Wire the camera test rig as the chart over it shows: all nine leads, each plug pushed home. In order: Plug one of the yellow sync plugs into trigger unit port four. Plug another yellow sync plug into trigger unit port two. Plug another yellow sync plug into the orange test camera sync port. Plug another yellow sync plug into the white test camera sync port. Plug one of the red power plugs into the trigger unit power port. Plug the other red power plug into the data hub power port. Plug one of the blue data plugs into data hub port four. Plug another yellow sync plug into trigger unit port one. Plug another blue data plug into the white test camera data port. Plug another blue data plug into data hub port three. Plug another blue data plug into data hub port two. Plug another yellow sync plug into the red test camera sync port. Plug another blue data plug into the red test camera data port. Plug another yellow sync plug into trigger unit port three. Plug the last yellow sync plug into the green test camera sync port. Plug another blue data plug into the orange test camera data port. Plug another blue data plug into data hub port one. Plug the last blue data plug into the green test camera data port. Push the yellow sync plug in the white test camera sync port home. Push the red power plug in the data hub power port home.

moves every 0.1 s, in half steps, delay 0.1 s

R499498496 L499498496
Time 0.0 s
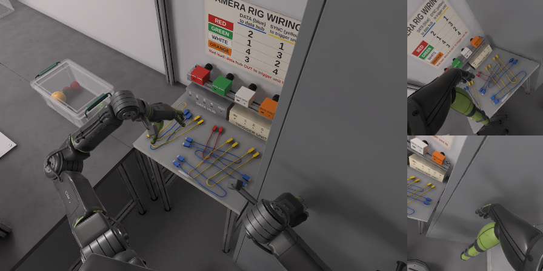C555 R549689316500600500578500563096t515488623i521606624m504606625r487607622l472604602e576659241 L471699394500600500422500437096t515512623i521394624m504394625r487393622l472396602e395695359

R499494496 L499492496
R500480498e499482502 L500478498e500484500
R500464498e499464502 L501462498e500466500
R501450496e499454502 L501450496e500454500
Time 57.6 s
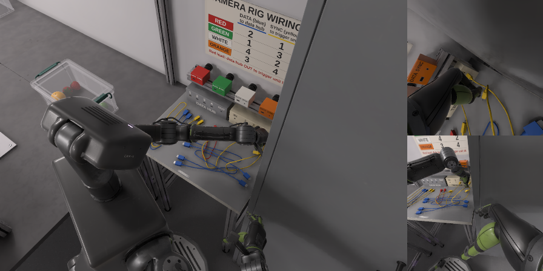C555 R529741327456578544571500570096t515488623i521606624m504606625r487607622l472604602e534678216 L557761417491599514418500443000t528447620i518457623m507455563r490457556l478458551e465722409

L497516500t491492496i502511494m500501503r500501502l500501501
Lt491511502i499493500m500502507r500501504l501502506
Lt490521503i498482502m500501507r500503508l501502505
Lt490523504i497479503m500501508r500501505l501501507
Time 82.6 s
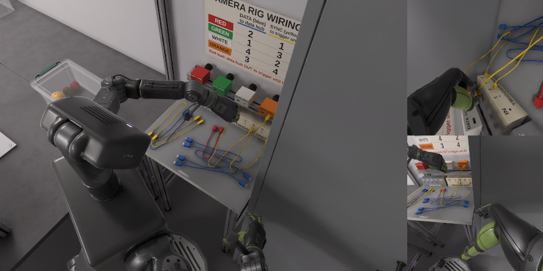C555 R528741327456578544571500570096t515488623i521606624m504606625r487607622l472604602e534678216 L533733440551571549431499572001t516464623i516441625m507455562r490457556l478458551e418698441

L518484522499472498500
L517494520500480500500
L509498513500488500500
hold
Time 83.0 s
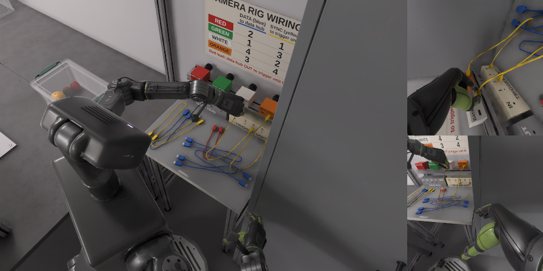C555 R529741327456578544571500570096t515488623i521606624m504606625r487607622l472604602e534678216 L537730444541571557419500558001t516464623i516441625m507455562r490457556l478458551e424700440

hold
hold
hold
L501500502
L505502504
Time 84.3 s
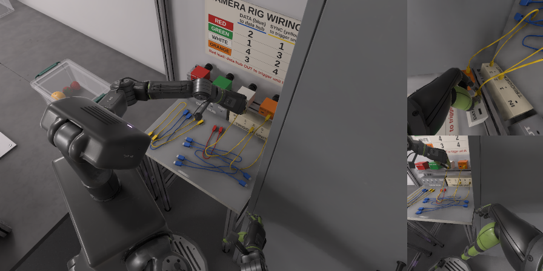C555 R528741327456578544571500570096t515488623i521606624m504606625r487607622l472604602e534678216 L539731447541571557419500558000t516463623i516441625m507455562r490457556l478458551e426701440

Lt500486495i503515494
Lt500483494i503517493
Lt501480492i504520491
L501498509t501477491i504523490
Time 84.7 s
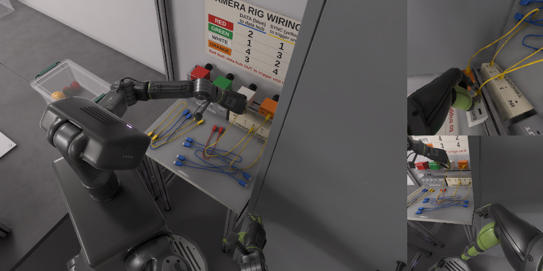C555 R528741327456578544571500570096t515488623i521606624m504606625r487607622l472604602e534678216 L539731447541571557419500558000t517463623i516442625m507455562r490457556l478458551e427701440

L502498510500502500500
L503500508
hold
hold
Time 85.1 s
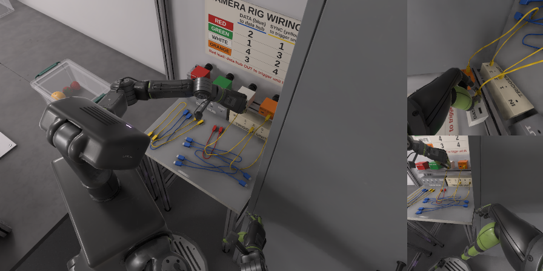C555 R528741327456578544571500570096t515488623i521606624m504606625r487607622l472604602e534678216 L539731448541572556419500559000t516463623i516442625m507455562r490457556l478458551e427700440

hold
L501500512498502501500t502473487i505527486
L501500516498506501500t502472487i506528486
L502500523500508500500
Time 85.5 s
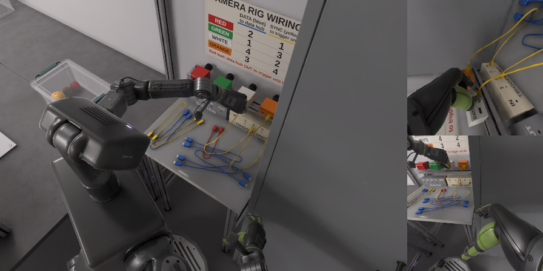C555 R528741327456578544571500570096t515488623i521606624m504606625r487607622l472604602e534678216 L539731448541572556420500559000t517463623i516442625m507455562r490457556l478458551e427700440

L503500529500508500500t501472487
L506500533500506500500
L507502531502504499500
L506500530
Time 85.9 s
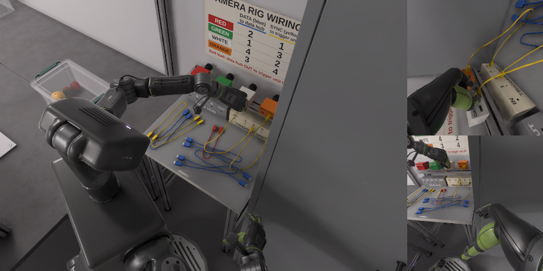C555 R528741326456578545571500570096t515488623i521606624m504606625r487607622l472604602e534678216 L540730450544573552424501565000t517462623i516442625m507455562r490457556l478458551e427698441

hold
hold
L506504525
L504504512503490500500
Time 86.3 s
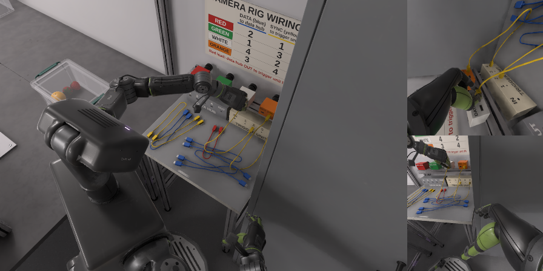C555 R528741326456578545571500570096t515488623i521606624m504606625r487607622l472604602e534678216 L540730450545573551425501566000t518462623i516442625m507455562r490457556l478458551e427698441

L502502499503482500500
L503502498500486500500
Lt503472487
hold
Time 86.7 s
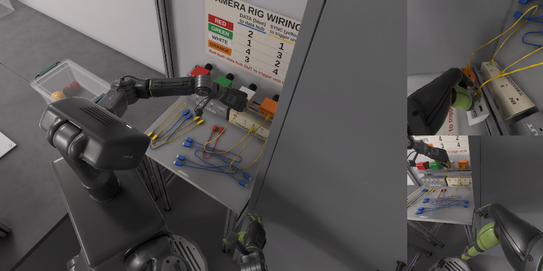C555 R528741327456578544571500571096t515488623i521606624m504606625r487607622l472604602e534678217 L540730450541573555420500560000t517462623i516442625m507455562r490457556l478458551e428699441

hold
Lt501485494i503515494
Lt499500500i500500501
Lt500502500i500498500
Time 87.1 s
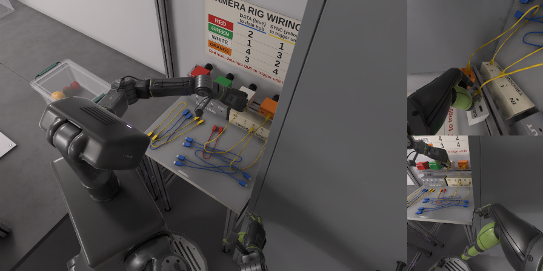C555 R528741327456578544571500570096t515488623i521606624m504606625r487607622l472604602e534678216 L540730450541573555420500559000t517462623i516442625m507455562r490457556l478458551e428699441

Lt500504500i499496500
hold
hold
Lt500502500m500500502r500501502l500501501
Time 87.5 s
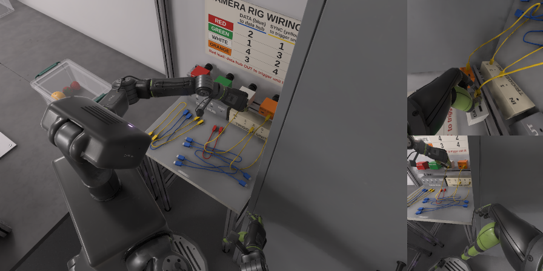C555 R529741327456578544571501570096t515488623i521606624m504606625r487607622l472604602e534678216 L541731450541573555419500559005t517467623i515438625m507455562r490457556l478458551e428699441

Lt499503501i500499500m500501505r500502504l501502503
L494494495m500503506l501503504
L492490489t499502501i500499500m500500505r500501506l501501505
L485480479t499501500m500500503
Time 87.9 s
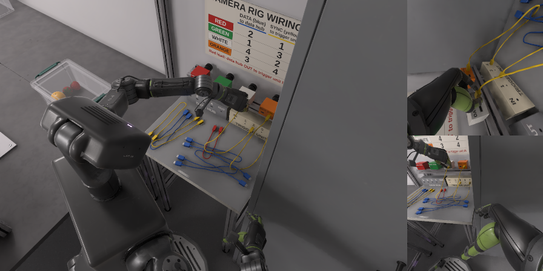C555 R528741327456578544571500570096t515488623i521606624m504606625r487607622l472604602e534678216 L540730449541573555419500559008t516470624i515436625m507457567r490459559l479461554e428699441

L475468468500498500500m500500502r500500504l500501503
L465452461498494501500m499500502l500500502
L460438457497490502500m499500502r500500502l500500502
L460430457497488502500m500500502r500500502
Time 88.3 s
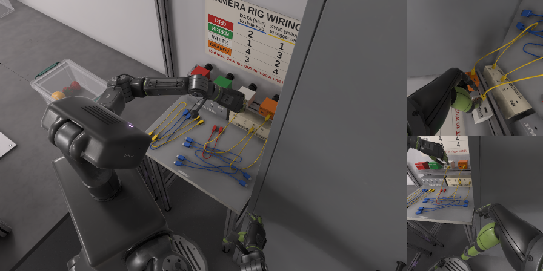C555 R528741327456578544571500570096t515488623i521606624m504606625r487607622l472604602e534678216 L534722442539573556418500557009t515470624i515436625m506457570r490459564l479461558e424698442

L461434461497488502500m500500502
L463462475497488502500m500500502
L465510492497488502500m500500502
L468550510497488502500m500500502
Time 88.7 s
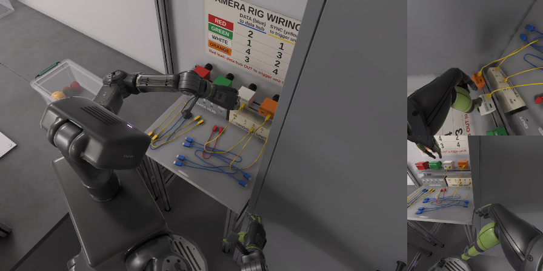C555 R528741327456578544571500570096t515488623i521606624m504606625r487607622l472604602e534678216 L526712436533575557413500549009t515470624i515436625m506457572r490459566l478461559e421694443

L471574521497490502500
L471586525497490502500
L471588525498490501500
L478584520498492501500
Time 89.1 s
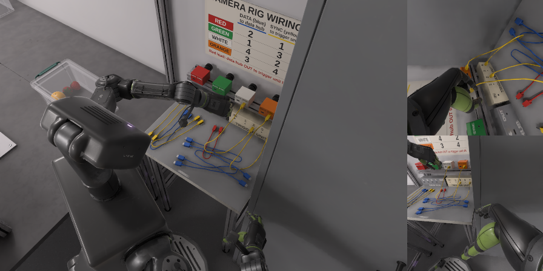C555 R528741327456578544571500570096t515488623i521606624m504606625r487607622l472604602e534678216 L520729440527577558409500542009t515470624i515436625m506457574r490459566l478461559e414697441

L487580516498492501500e486518490
L496576515498494501500
L502572513498496501500
L502570513498496501500
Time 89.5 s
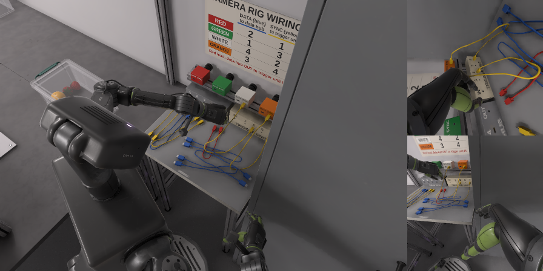C555 R528741327456578544571500570096t515488623i521606624m504606625r487607622l472604602e534678216 L517747444523578558407500537009t515470624i515436625m506457574r490459566l478461559e410701439

L502568513499496498500
L501556512499496498500
L500540507
L501522504500498500500
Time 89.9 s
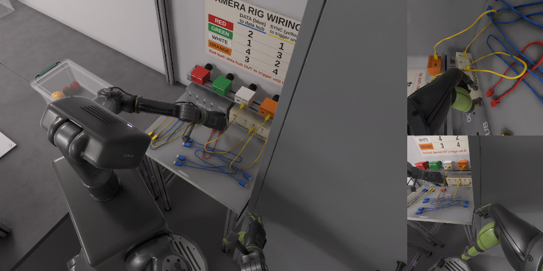C555 R528741327456578544571500570096t515488623i521606624m504606625r487607622l472604602e534678216 L518761447521579558406500534009t515470624i515436625m506457574r490459566l478461559e412708436

hold
hold
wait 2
L498504501
L500510503
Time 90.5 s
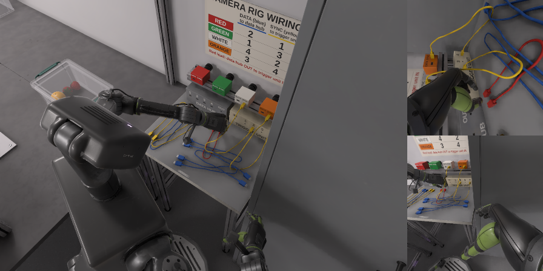C555 R528741327456578544571500570096t515488623i521606624m504606625r487607622l472604602e534678216 L518763448521579558406500533009t515470624i515436625m506457574r490459566l478461559e412709435

L501520502
L500526500
L499526498
L497524500
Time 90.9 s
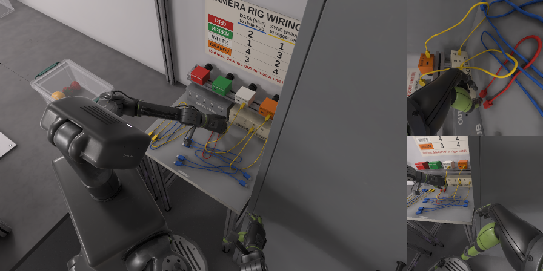C555 R528741327456578544571500570096t515488623i521606624m504606625r487607622l472604602e534678216 L519767448521579558406500533009t515470624i515436625m506457574r490459566l478461559e413711434

L497518500
L498510501
L498504501
hold
